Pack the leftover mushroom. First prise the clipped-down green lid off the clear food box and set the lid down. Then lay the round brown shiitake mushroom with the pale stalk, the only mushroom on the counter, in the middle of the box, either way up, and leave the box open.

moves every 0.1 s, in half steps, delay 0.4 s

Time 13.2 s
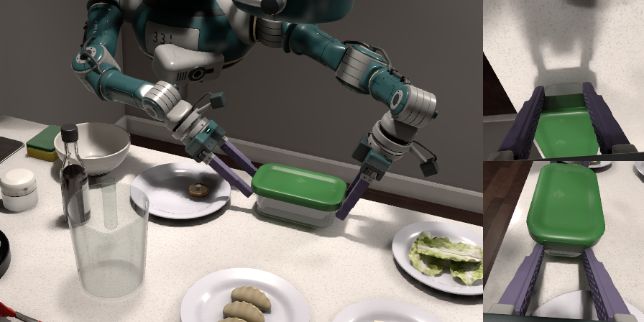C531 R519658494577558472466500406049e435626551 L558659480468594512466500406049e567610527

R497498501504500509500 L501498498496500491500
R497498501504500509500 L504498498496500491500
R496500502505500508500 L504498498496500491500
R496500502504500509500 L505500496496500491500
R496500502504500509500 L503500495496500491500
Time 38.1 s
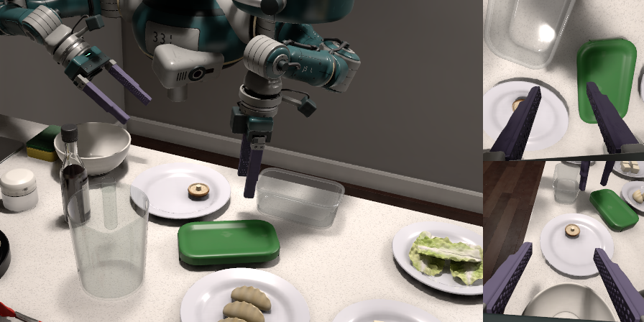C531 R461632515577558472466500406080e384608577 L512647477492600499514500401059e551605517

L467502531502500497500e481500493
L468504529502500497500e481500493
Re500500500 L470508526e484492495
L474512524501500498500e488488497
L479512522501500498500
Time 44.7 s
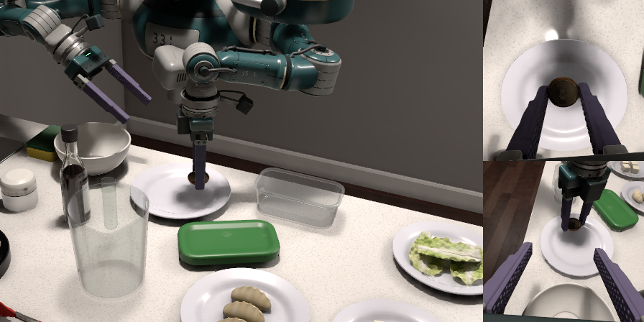C531 R461632515577557472466500406080e384609576 L491659497500600500514500401039e543606514

L519474495500486500500
L522478495500484500500
L528484494500482500500
Re500498500 L529490492500480500500e517504506
L500500500500500500500e500498500
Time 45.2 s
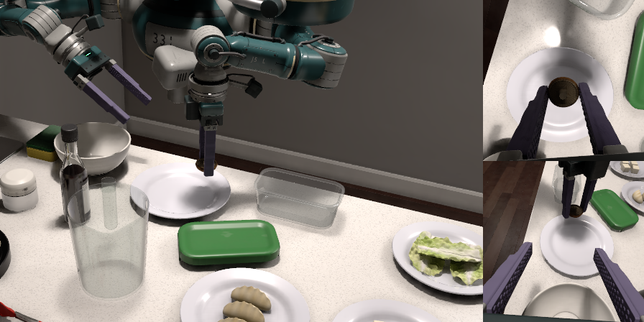C531 R461632515577557472466500406080e384609577 L495651496500600500521500402039e545603515

Le492498497
hold
hold
hold
hold
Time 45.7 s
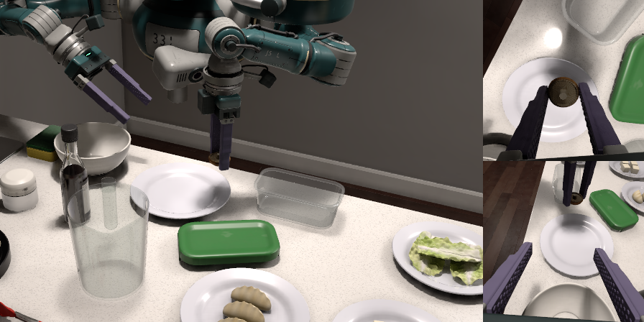C531 R461632515577557472466500406080e384608577 L500647495500600500534500406039e549602516

L502500501
L503500499500498500500
L506500499
L508502498500496500500
L511502497500496500500
L513500498499494502500
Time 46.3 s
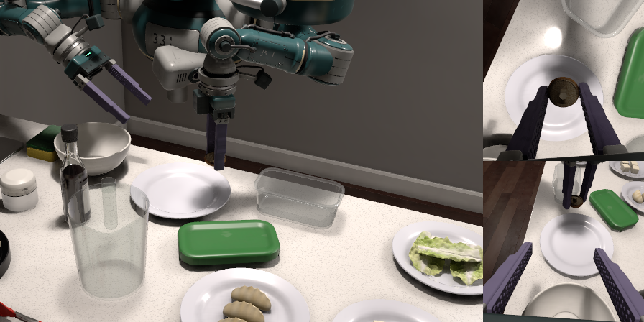C531 R461632515577557472466500406080e384608577 L499647495500600500531500405039e548602516

L515500498499492502500
L518502494499490502500
L520504494499490502500
L522502495499490502500
L525502494499488502500
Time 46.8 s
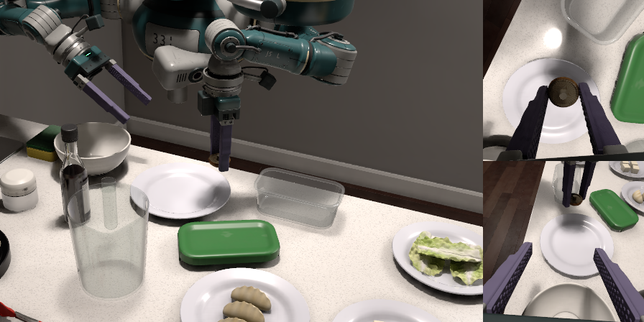C531 R461632515577557472466500406080e384608577 L500647495500600500533500406039e550602517

L525502494499488502500
L526504492499486502500
L529504492499486502500
L500500500500500500500
hold
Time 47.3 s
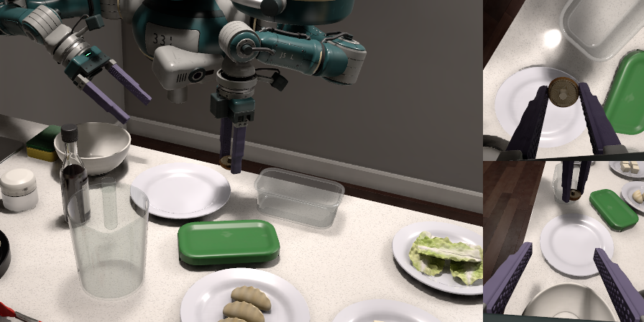C531 R461632515577557472466500406080e384608577 L506648494498600499543500410039e555603519

hold
hold
hold
hold
R500498500
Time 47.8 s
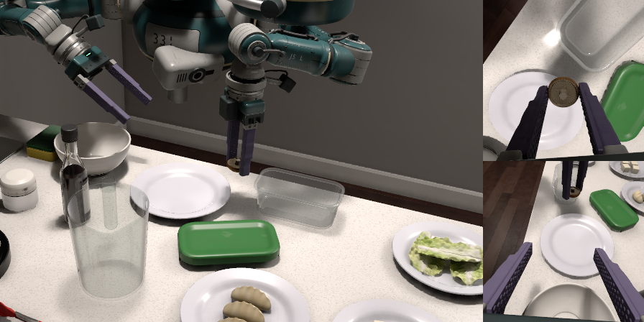C531 R461632515577557472466500406080e384608577 L509648493497600498547500412039e557603520

R500492500e500492500 L500502500e502494501
R500482500e500482500 Le503490502
R500474500e500474500 Le503484502
R500470500e500470500 Le503482502
R500466500e500464500 Le505478503
R500462500e500460500 Le505476503
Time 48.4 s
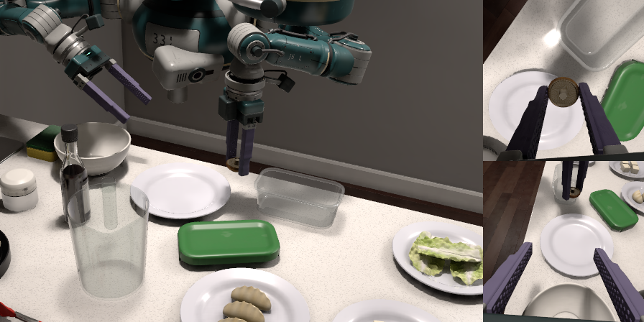C531 R461631515577557472466500406080e384608576 L509648493497600498547500412039e557603520

R500460500e500460500 Le505476503
R500458500e500462500 Le503478502
R500460500e500464500 L500500500e502478504
R500466500e500464500 Le501476503
R500472500e500468500 L500498500e501478503
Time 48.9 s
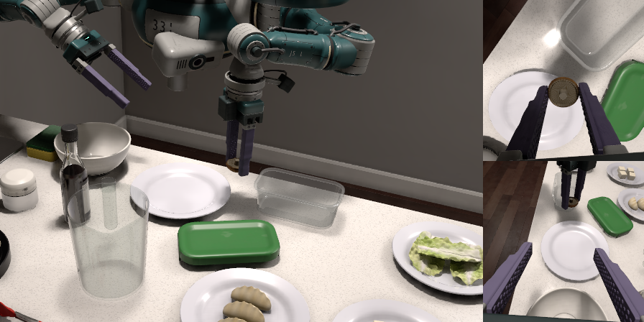C531 R461623515577557472466500406080e384600576 L509648493498600498547500412039e558598520

R500480500e499474502 Le503482502
R500488500
R500494500
hold
hold
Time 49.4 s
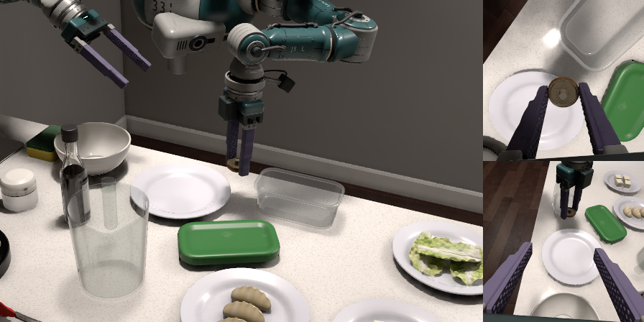C531 R461614515577557472466500406080e384590577 L509648493498600498547500412039e559592521

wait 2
L501498498500498500500
L506500499
L508502498500496500500
L511502497500494500500
L512500496500492500500
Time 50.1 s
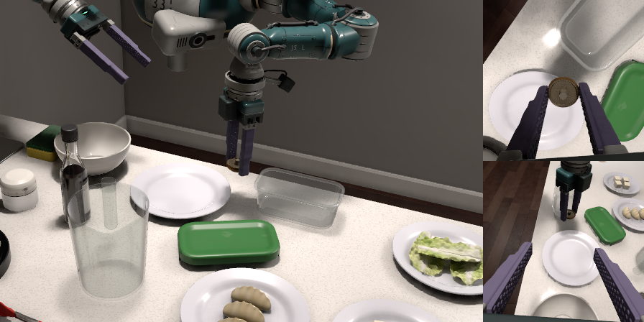C531 R461612515577557472466500406080e384588577 L509648493497600498547500412039e559591521

L514500497500492500500
L515502498501490498500
L521502497501490498500
L524500496501488498500
L524500496500488500500
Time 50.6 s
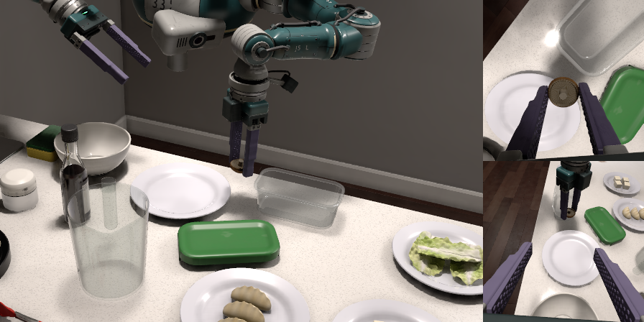C531 R461612515577557472466500406080e384588577 L510648493497600498550500413039e560591522

L522500495500488500500
L525500494500486500500
L528502494501484498500
L528504494501484498500
L528504494501486498500
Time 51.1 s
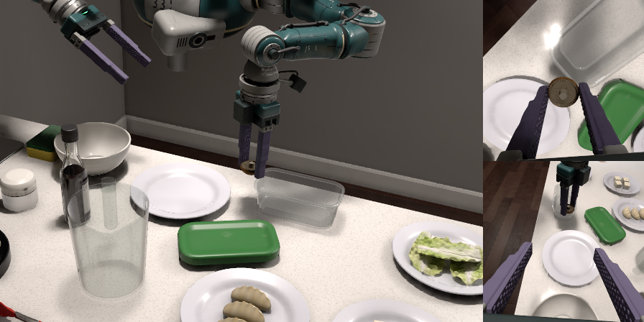C531 R461612515577557472466500406080e384588577 L515648492498600498558500418039e563590523

L529500492500486500500
L529500492500484500500
L526500492500484500500
L524502496501486498500
L524502496501486498500
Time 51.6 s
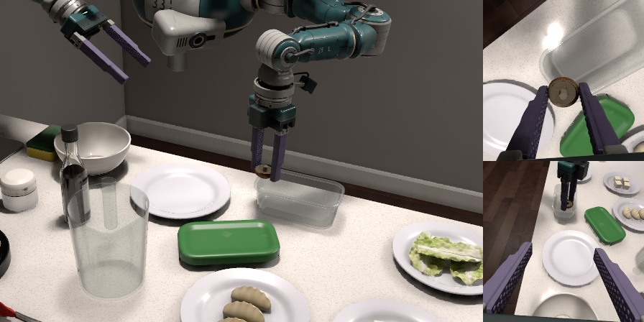C531 R461612515577557472466500406080e384588577 L522649490499600499568500426039e566590526

L526502495500486500500
L526502495500486500500
L523504498500488500500
L519504495501490498500
L517502496501490498500
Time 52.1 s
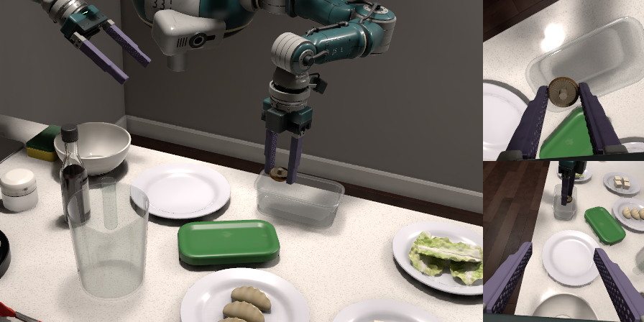C531 R461612515577557472466500406080e384588577 L529649489500600499576500436039e569590528

L514500497500492500500
L513500498500492500500
L511500497500494500500
L508500498500494500500
L506500499
